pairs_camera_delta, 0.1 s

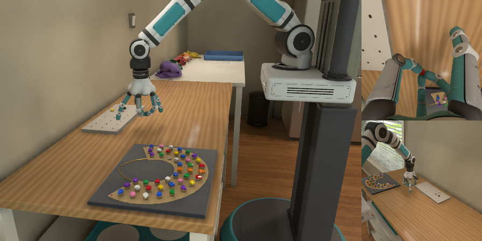R -146 -20 1161, 1 94 34, 49 30 -82, 9, tips 0 -12 132, 90 -29 145, 7 11 132, -8 10 132, -89 -29 145. Base. Camera 444, -1 -94 -34

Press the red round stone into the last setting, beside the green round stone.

position x=+26 y=+20 z=-57 rotation rx=+0.0 ry=-0.9 rz=-0.4 grip=-9 thumb thumb_x=+0 thumb_y=+8 thumb_z=-7 index index_x=+0 index_y=-1 index_z=+0 middle middle_x=-5 middle_y=-7 middle_z=-6 ring ring_x=+6 ring_y=-7 ring_z=-6 little little_x=+0 little_y=+0 little_z=+0 | base forward=+0 left=+0 turn_left=+0.0
